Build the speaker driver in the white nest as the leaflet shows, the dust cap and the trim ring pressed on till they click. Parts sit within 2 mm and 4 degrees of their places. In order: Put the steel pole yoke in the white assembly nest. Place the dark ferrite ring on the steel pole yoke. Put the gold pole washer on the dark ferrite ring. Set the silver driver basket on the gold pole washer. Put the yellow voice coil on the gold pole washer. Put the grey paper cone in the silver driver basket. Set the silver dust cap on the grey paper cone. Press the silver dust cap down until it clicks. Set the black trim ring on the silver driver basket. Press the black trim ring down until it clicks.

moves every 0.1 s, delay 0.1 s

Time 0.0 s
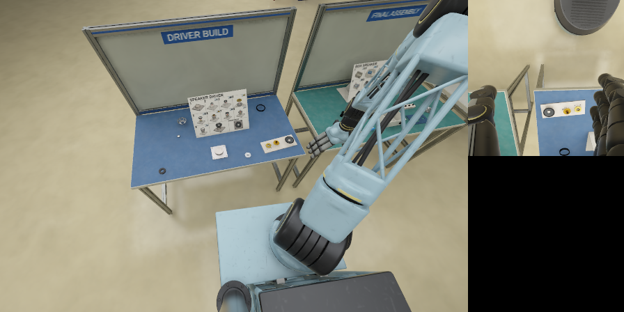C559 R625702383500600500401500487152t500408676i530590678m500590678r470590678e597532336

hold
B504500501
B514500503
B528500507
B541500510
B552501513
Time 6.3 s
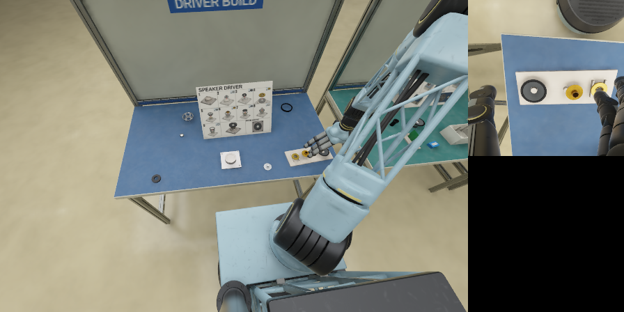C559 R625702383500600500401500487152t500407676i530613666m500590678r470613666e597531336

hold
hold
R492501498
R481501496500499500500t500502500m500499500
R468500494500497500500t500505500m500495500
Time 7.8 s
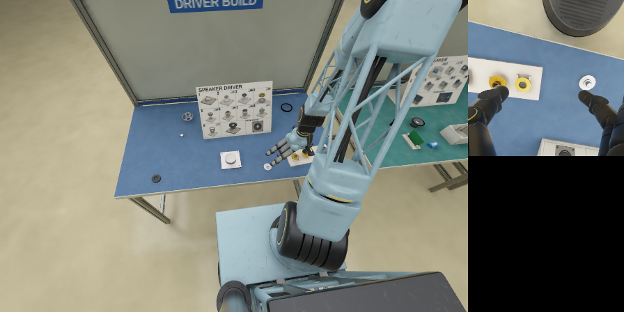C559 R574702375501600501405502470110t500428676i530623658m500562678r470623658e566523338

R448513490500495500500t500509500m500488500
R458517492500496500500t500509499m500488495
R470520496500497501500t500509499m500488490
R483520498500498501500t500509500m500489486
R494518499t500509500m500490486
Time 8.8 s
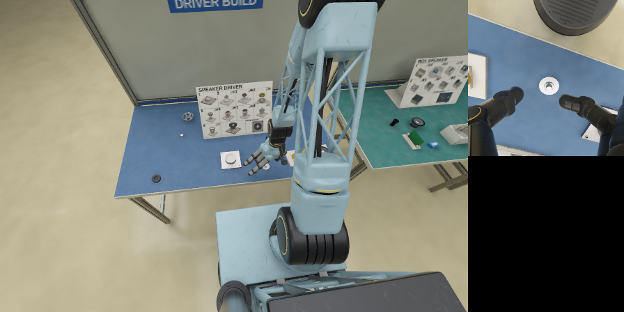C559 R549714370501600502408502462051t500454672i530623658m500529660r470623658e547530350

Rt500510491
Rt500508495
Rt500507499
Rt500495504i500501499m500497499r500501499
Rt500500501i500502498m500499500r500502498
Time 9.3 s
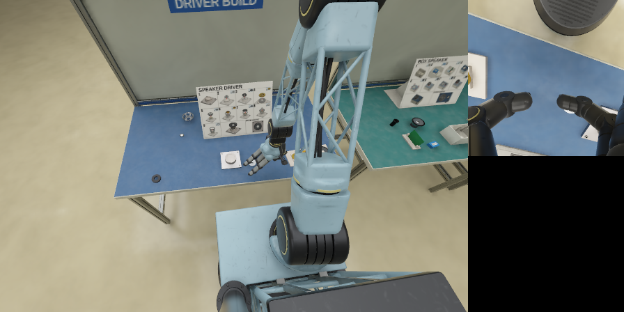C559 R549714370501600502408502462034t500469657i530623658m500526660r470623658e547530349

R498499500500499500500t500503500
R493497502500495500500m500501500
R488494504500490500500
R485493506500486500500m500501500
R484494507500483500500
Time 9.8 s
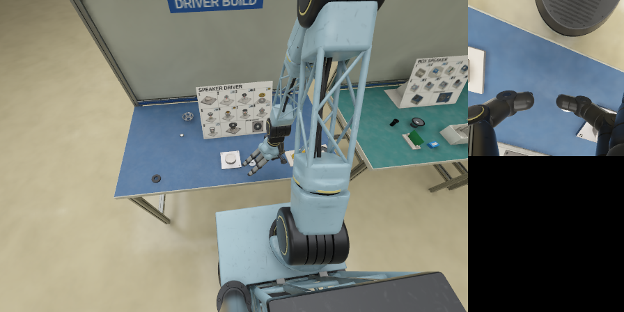C559 R546713371501600502411502455031t500471658i530623659m500525660r470623659e546530348

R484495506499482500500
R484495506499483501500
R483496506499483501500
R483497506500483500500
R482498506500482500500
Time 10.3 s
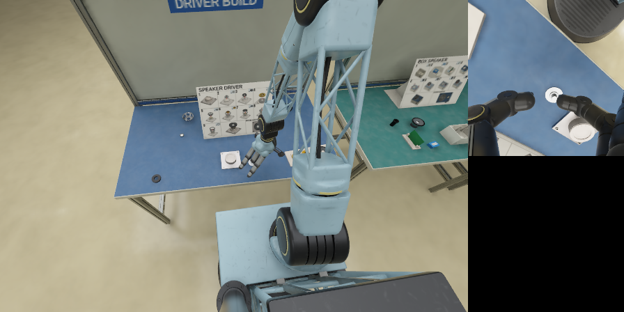C559 R538710374500600501428501430030t500472658i530623659m500526660r470623659e544528347

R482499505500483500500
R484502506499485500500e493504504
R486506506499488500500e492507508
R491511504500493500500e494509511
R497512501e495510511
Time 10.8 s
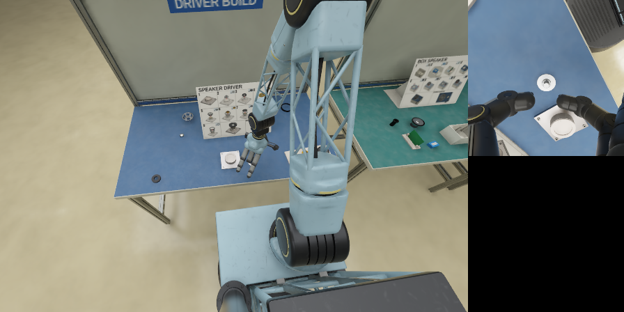C559 R530710377501600500451500413030t500472658i530623659m500526660r470623659e540530348

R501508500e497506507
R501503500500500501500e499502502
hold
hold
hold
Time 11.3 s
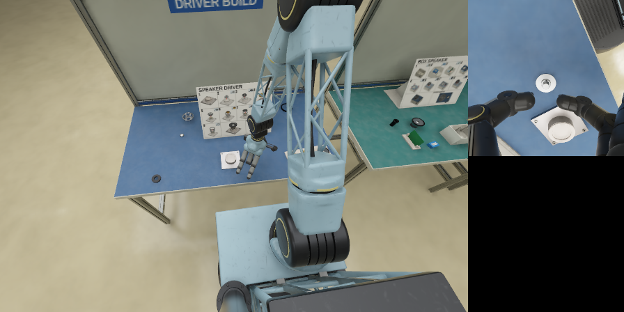C559 R529714378500600500453500412030t500472658i530623659m500526660r470623659e539532351

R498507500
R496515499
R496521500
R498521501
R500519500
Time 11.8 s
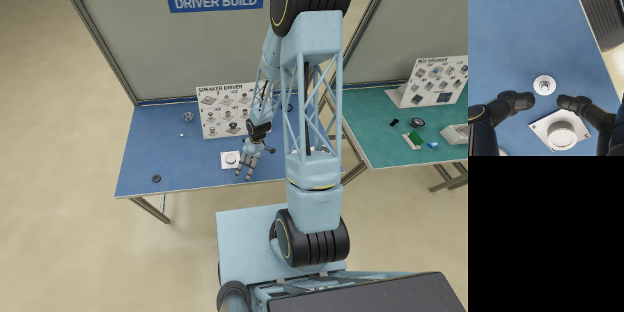C559 R528720378500600500453500412030t500472658i530623659m500526660r470623659e536536355

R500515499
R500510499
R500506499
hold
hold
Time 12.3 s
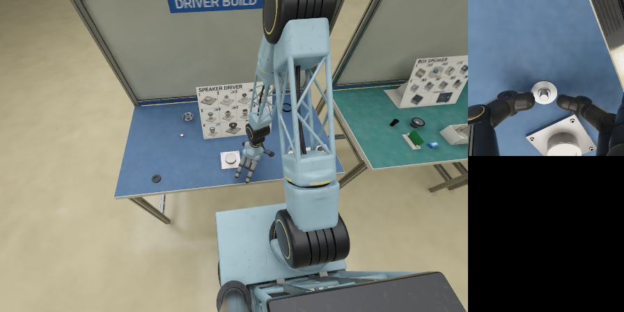C559 R528726377500600500453500412030t500472658i530623659m500526660r470623659e534542360

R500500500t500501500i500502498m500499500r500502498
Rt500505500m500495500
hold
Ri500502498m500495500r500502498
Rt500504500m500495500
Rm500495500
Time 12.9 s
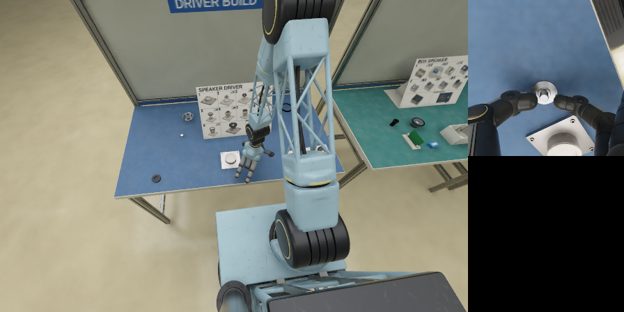C559 R528726377500600500453500412021t500476658i530622659m500521660r470622659e533543361

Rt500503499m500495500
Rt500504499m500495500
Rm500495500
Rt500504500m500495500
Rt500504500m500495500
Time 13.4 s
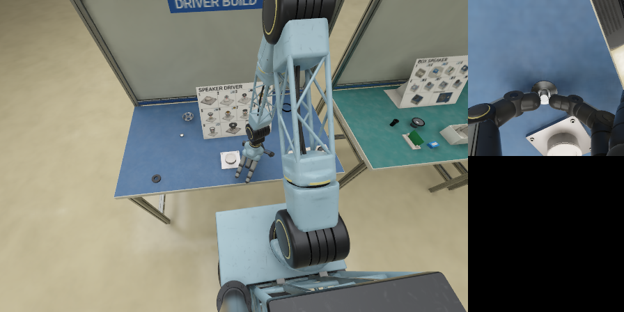C559 R528726377500600500453500412009t500481658i530622660m500513660r470622660e533543360

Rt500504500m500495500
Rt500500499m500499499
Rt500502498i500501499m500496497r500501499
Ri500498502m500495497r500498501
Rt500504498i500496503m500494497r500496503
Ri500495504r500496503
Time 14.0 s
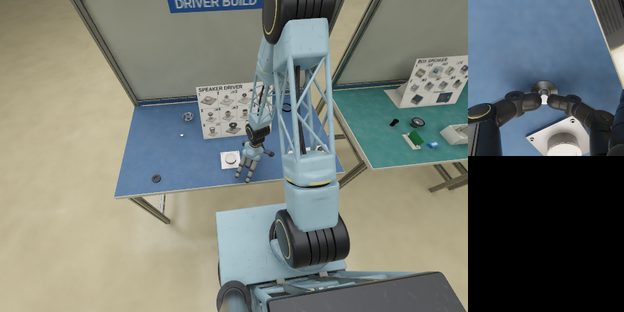C559 R528726377500600500453500412007t500482658i530621661m500511660r470620661e533543360

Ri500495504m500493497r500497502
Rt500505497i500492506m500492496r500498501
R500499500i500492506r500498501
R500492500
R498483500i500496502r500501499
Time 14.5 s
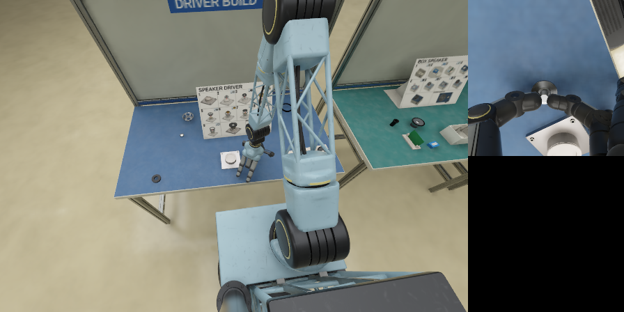C559 R528726377500600500453500412006t500482658i530612668m500511660r470607671e533542360

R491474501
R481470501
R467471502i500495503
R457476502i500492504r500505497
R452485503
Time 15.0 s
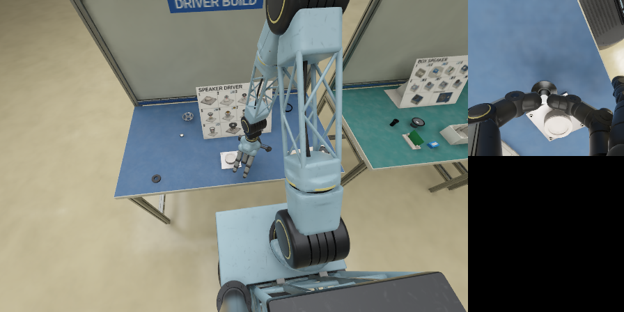C559 R520714378500600500453500412006t500482658i530607670m500511660r470603673e533533351

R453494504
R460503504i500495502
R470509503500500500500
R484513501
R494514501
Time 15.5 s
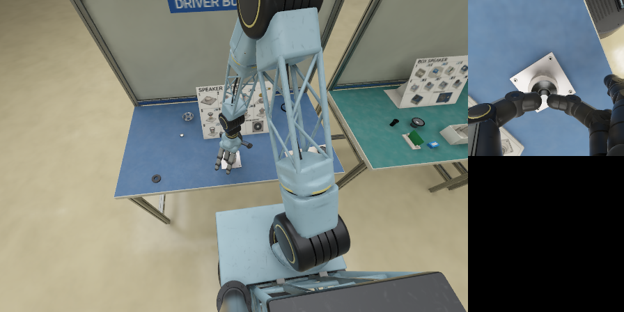C559 R499712379500600500453500412006t500482658i530597675m500511660r470608671e520533347

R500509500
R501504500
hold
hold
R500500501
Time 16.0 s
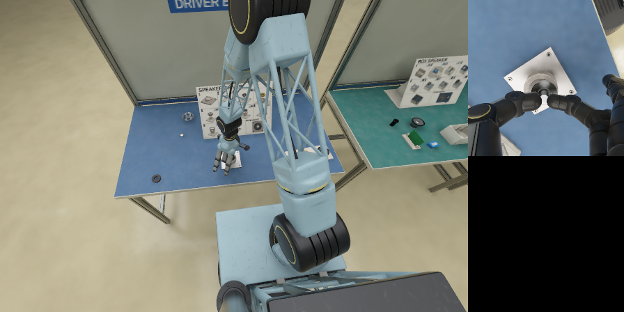C559 R497716380500600500453500412006t500482658i530596676m500511660r470608670e517537350

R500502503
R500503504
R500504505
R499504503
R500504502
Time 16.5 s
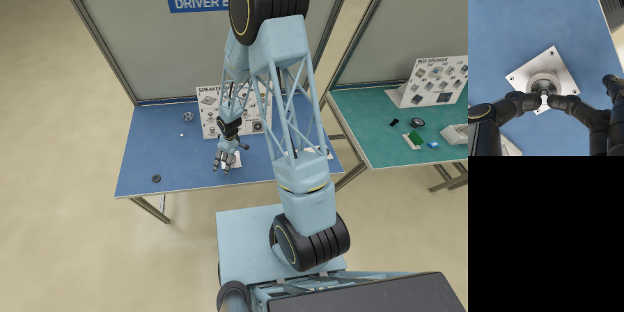C559 R497717381500600500453500412006t500482658i530596676m500511660r470608670e517538351

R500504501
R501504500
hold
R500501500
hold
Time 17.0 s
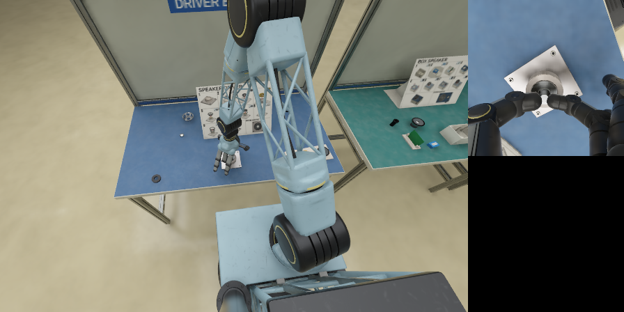C559 R498719382500600500453500412006t500482658i530596676m500511660r470608670e517539353

R500500500
Rt500504499m500493497
Rt500501499m500498499
Rt500499500m500501500
hold
Rt500498500m500502500
hold
Rt500496500i500507497m500505500r500504497
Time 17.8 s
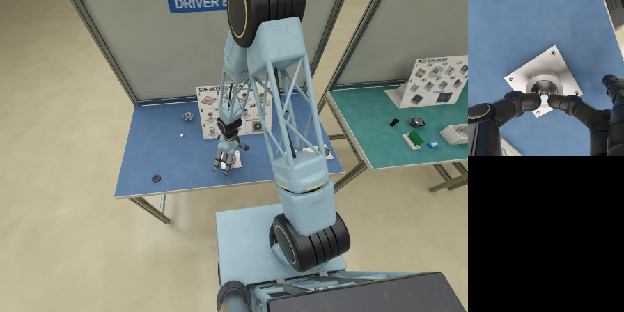C559 R497719382500600500453500412009t500481658i530596676m500513660r470608670e516539353

Rt500494500i500518490m500508500r500508495
Rt500493500i500520488m500510500r500506495
Rt500495500i500516489r500512491
Rt500498500i500513490r500511491
Ri500510493r500510492
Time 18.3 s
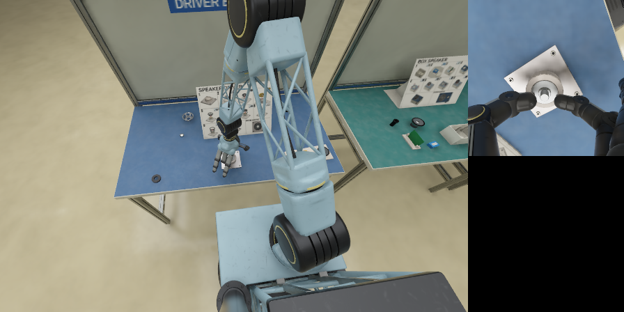C559 R497719382500600500453500412025t500474658i530616664m500523660r470617664e516539353

hold
Ri500503497
R500499500t500499500m500501499
R500492500t500496500i500502498m500504500
R499485500t500492500i500503497m500508500
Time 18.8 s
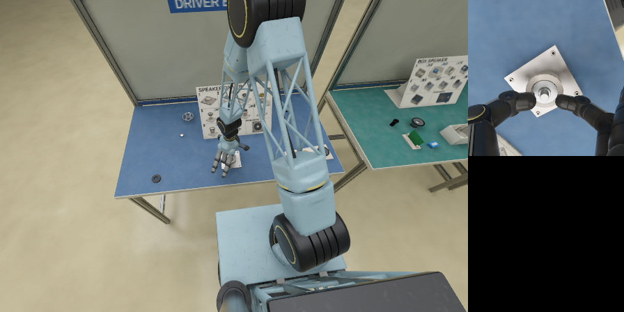C559 R497719381500600500453500412027t500474658i530620661m500524660r470624657e516539353

R491479497t500490501i500503497m500510500
R481478494i500505496
R466480490t500495500i500503497e482487478
R455484486t500498500
R447487483i500505496
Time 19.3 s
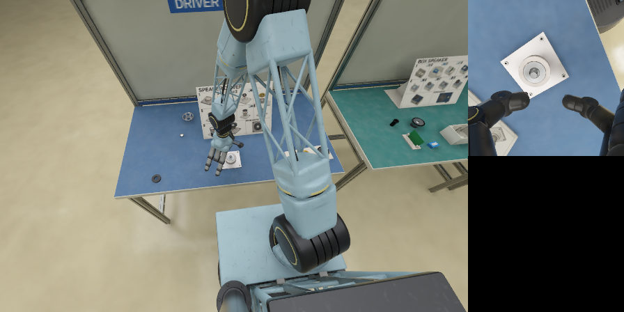C559 R487709379500600500453500412047t500464658i530621661m500534660r470624657e515533345

R446490483499500499500i500505496
R447493483
R447496483
R446498482
R446499481500500500500
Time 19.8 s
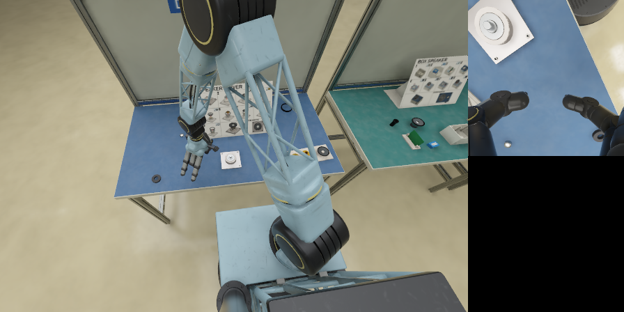C559 R460705370501600499453500412048t500463658i530625657m500534660r470624657e500532335

R446498481e468508482
R446498481500500500500
R447500482
R447503483
R446504483
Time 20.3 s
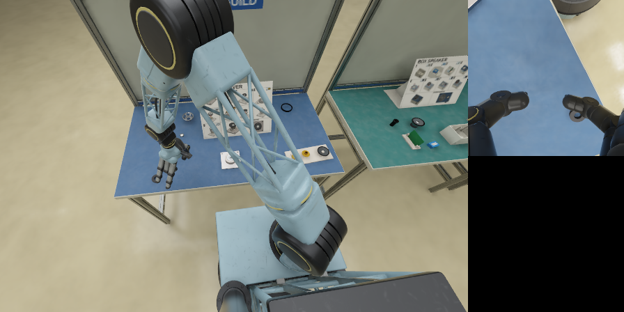C559 R433705360502600499452500412048t500463658i530625657m500534660r470624657e484537327

R446505481500500500500
R447508482e468520488
R450512484500499500500e468524489
R458515488e473523493
R469516491e479521497
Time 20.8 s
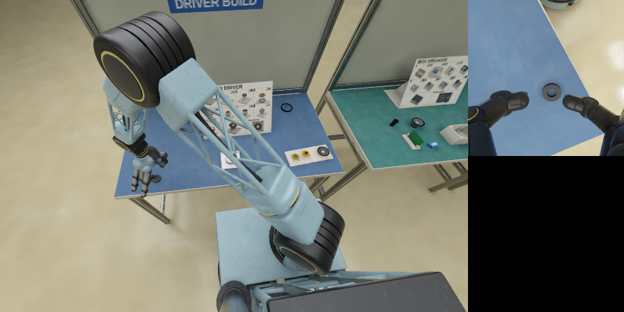C559 R406709351503600499453500412048t500463658i530625657m500534660r470624657e468546321

R484516495e486516500
R494516498e491512502
R500510500
hold
hold
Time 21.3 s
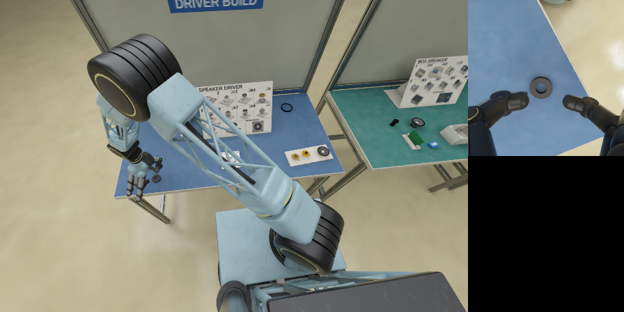C559 R400716349503600499453500412048t500463658i530625657m500534660r470624657e461554321

hold
R498502504
R497505506500500501500
R498510507
R499514506501501502500
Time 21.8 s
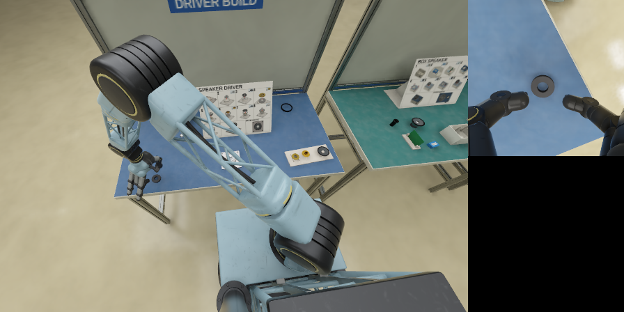C559 R399717351502600499453500412048t500463658i530625657m500534660r470624657e461555322

R500518504
R500519502
R500517501
R501514500
R500509500
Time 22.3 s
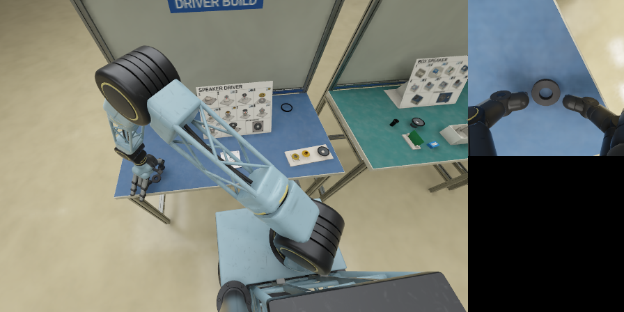C559 R398726353500600500452500412048t500463658i530625657m500534660r470624657e458561325

R500506500
hold
hold
Rt500501500m500498500
Rt500504500m500495500
hold
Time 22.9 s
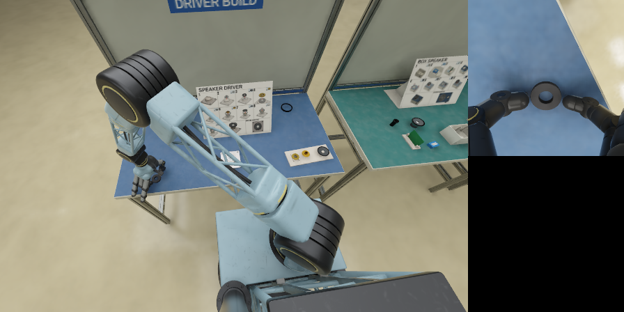C559 R398728353500600500452500412047t500464658i530625657m500534660r470624657e457563325

Rm500495500
Rt500504500m500495500
Rt500506500m500499500
Rt500501499m500499499
Rt500503498i500498502m500495498r500499501
Rt500504498i500494505m500491497r500495505
Rt500505498i500493506m500491497r500491508
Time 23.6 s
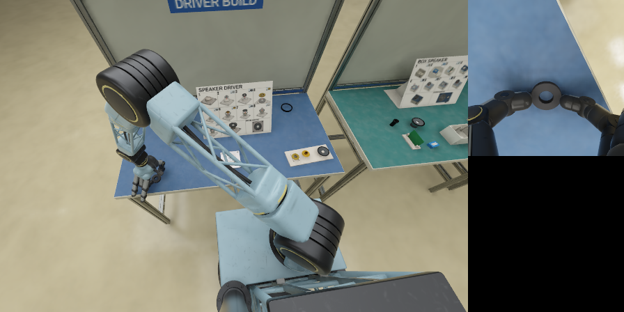C559 R398728353500600500452500412039t500468658i530625657m500530660r470624657e457563325

Ri500492506m500491497r500491507
Ri500492506r500492506
Ri500492506r500492506
Ri500492505r500492505
Ri500492505r500492505
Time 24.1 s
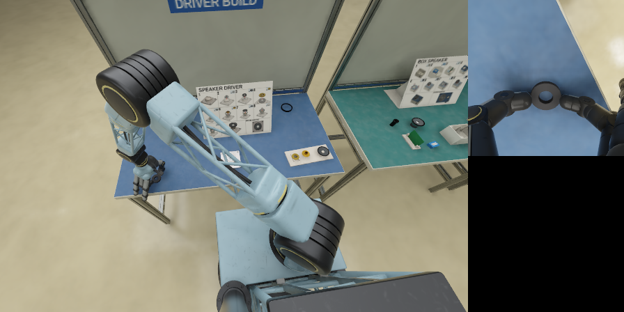C559 R398728353500600500452500412039t500468658i530613666m500530660r470613667e457563325

R500499500i500492505
R501492500i500492505r500492505
R502483500500502500500i500492505r500492505
R511473503500505500500i500494503r500493504
R522468506500508499500
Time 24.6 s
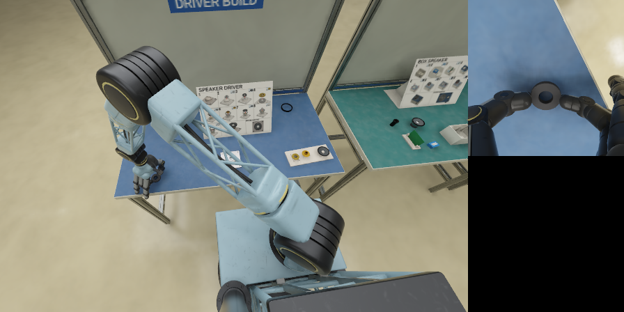C559 R399725353500600500452500413039t500468658i530602674m500530660r470604672e459561325

R536470511500512499500e523469495
R546475514500515500500i500498501r500497501e525470498
R552481516500516500500
R554485516500517499500
R553488516500518499500i500498500r500497501
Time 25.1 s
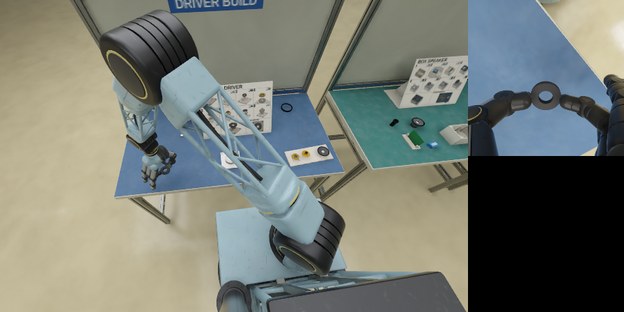C559 R417712358499600500434500425039t500468658i530597676m500530660r470598675e471546324

R552489515500519499500
R552490516500519500500
R554493516499519500500
R555494516499519500500e524488506
R556495516500519499500e523489505
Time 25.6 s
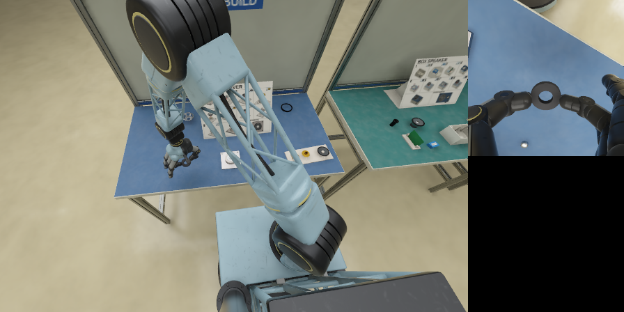C559 R444707366499600500413500451039t500468658i530595676m500530660r470595676e485536327

R555496516500519499500e523490507
R555497517500519499500e523492511
R555500518500518499500e523495513
R554503517500517500500e523497515
R553505517500515500500e524500517
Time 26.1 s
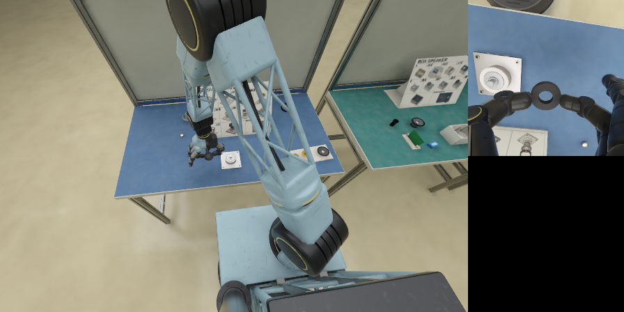C559 R472705375500600500401500483039t500468658i530595676m500529660r470595676e497531332

R552507517500514499500e523502519
R544511515500512499500e519506520
R533515510500509500500e513510519
R518517505500505500500
R507516502
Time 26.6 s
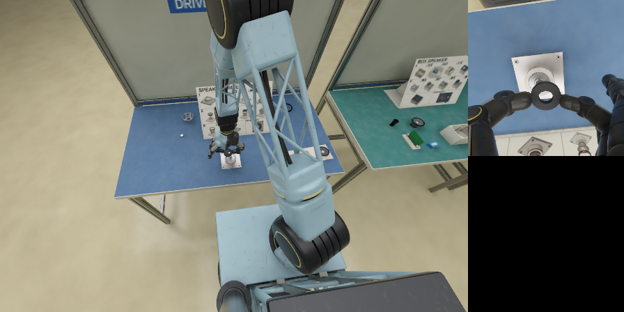C559 R495710383500600500400500506039t500468658i530595676m500529660r470595676e508533342

R501510500
hold
hold
hold
hold
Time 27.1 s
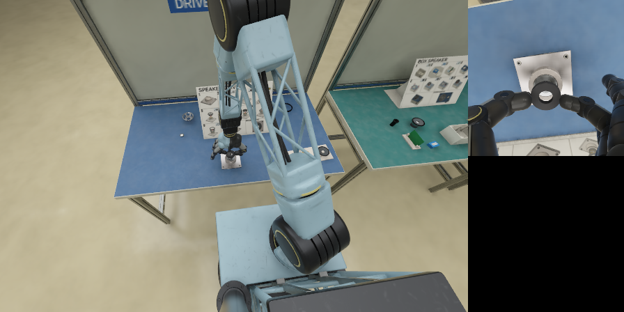C559 R497714383500600500400500508039t500468658i530595676m500529660r470595676e508536345

R500502499499501500500
R500503497498501500500
R500504498498500500500
R501504499
R501505500
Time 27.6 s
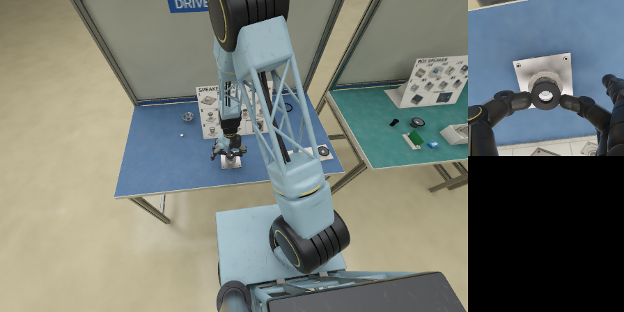C559 R497716382500600498400500508039t500468658i530595676m500529660r470595676e508537346

R500506500
R500506500
R500506499
R500506500500500501500
R500506500
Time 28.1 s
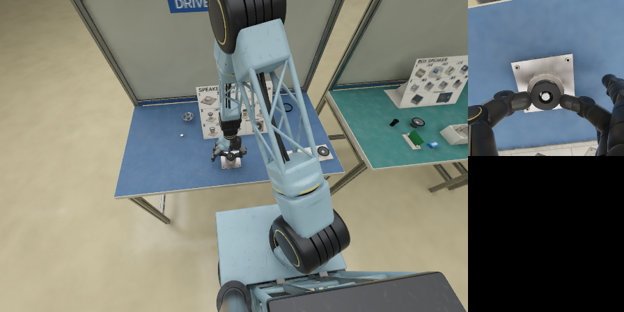C559 R497719382500600498400500508039t500468658i530595676m500529660r470595676e508539349

R501505500
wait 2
Rt500505498m500492497r500499500
R500500500t500502499m500497499
Rt500499500m500501500r500501500
Rr500501500
Rt500499500
Rt500498500i500504498m500502500r500503498
Rt500496500i500516491m500504500r500516491
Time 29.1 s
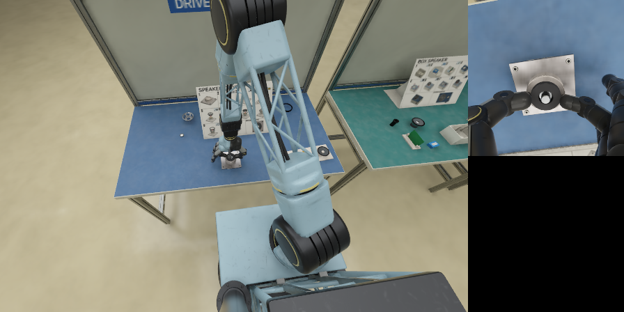C559 R497721382499600498400499508040t500467658i530595676m500530660r470596676e508541351

Ri500520489r500520489
Ri500517490r500519488
Rt500499500i500512492r500514489
Ri500511492r500506495
R500494500r500505496
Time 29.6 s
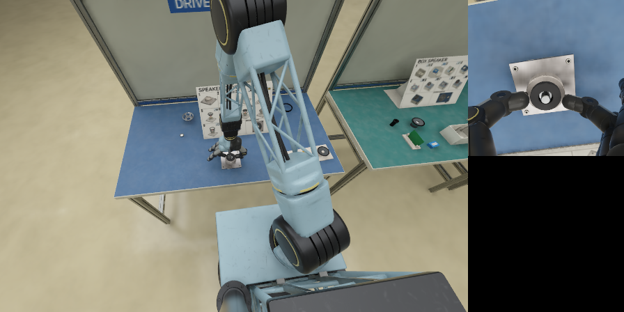C559 R497721382499600498400499508047t500464658i530615664m500534660r470616664e508541351

R500486500i500506495r500504497
R505477499500503500500r500505496
R512473499500506500500r500505496
R528473500500510500500r500504496
R543474501500514500500r500503497
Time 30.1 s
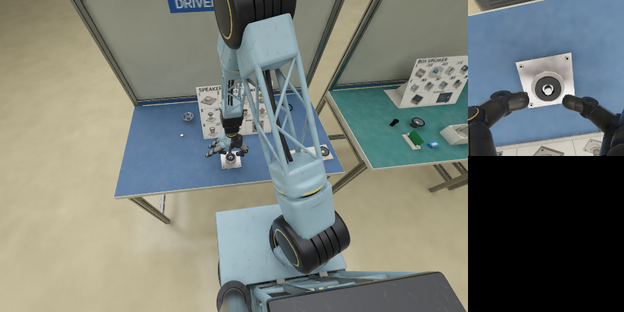C559 R500713382499600498401499512047t500464658i530624657m500534660r470622660e511535345

R552479502500518500500
R554485503500520500500
R552491503500520499500e523493498
R550494503500520499500e520495500
R548495502500520499500e519497501
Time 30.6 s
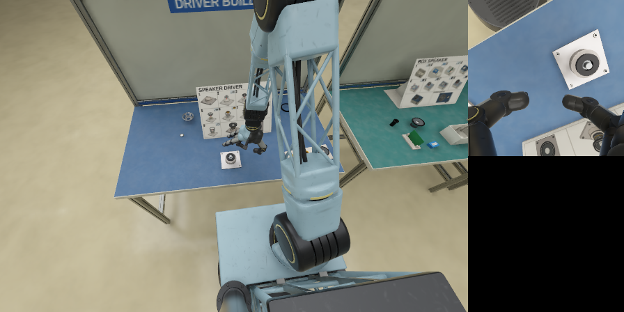C559 R524703383498600499409499542047t500464658i530625657m500534660r470624657e526526341

R547496502500520500500e520498501
R547497503500520500500e520499502
R547498503500520499500e520500503
R548499502500520499500e521501505
R548500502500519499500e521502506
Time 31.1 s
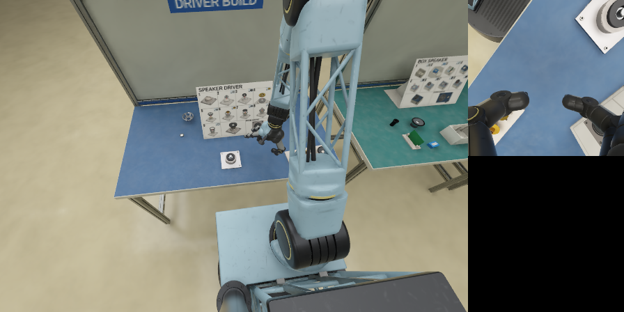C559 R548701385498600500430499571047t500464658i530625657m500534660r470624657e538525342

R549502503500519499500e521504507
R550503503500520500500e522506509
R551507502500520500500e524509512
R552511502500519499500
R547516502500515499500
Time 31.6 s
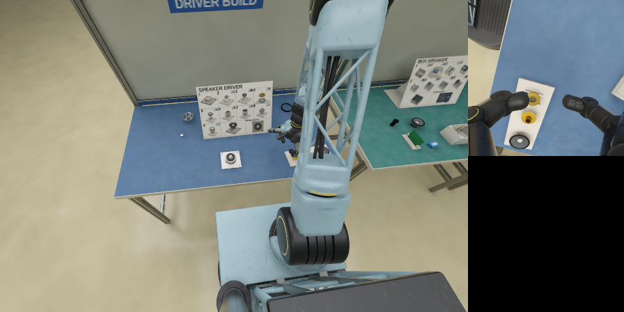C559 R574702386498600500459499591047t500464658i530625657m500534660r470624657e550528346

R537518502501512499500
R523519500501507499500
R509518499
R501512500500501500500
hold
